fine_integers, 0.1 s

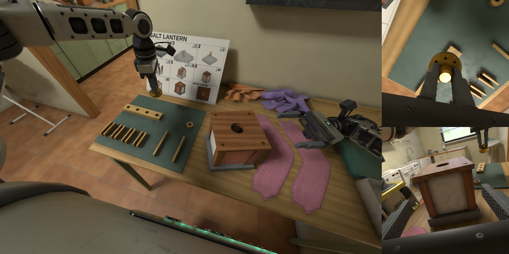R 437 -236 142, -28 96 -1, 96 28 0, 110. L 513 271 163, 0 0 -100, -96 -29 0, 20. Base. Head 14 52. Camera 113 18 475, 60 15 -79, 24 -97 0
43714,-23615,14213,-9986,-13380,-9915,11000,51315,27083,16344,-25216,18705,-55,2048,0,0,0,2454,9064

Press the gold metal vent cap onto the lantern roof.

43720,-23619,14191,-9991,-13379,-9914,11000,49769,23399,18144,-25244,18738,-20,0,-10,0,0,2448,9062
